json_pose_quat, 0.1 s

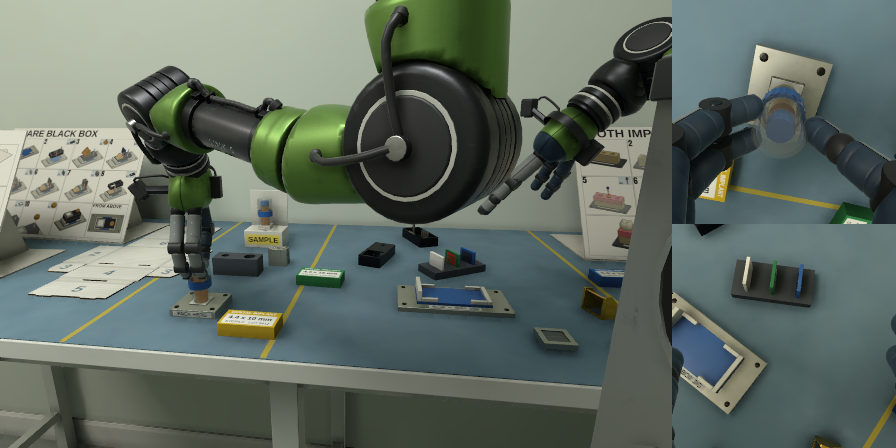R 405 4 165, 50 30 -81, 63 -77 10, 126, tips 0 -75 146, 12 74 147, -12 74 147. L 303 491 73, -1 0 -100, 99 11 -1, 25, tips 0 21 145, 12 -21 146, -12 -21 146. Camera -231 228 279, 96 10 -25, 10 -100 0
{"right": {"position": [0.405, 0.004, 0.165], "rotation": [0.058, -0.892, -0.334, -0.300], "gripper": 0.126, "thumb": [0.000, -0.075, 0.146], "index": [0.012, 0.074, 0.147], "middle": [-0.012, 0.074, 0.147]}, "left": {"position": [0.303, 0.491, 0.073], "rotation": [0.007, -0.667, -0.745, 0.003], "gripper": 0.025, "thumb": [0.000, 0.021, 0.145], "index": [0.012, -0.021, 0.146], "middle": [-0.012, -0.021, 0.146]}}

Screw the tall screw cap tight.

{"right": {"position": [0.405, 0.005, 0.164], "rotation": [0.057, -0.892, -0.334, -0.300]}, "left": {"position": [0.303, 0.490, 0.071], "rotation": [0.001, -0.862, -0.508, 0.000], "gripper": 0.010, "thumb": [0.000, 0.010, 0.141], "index": [0.012, -0.013, 0.144], "middle": [-0.012, -0.013, 0.144]}}
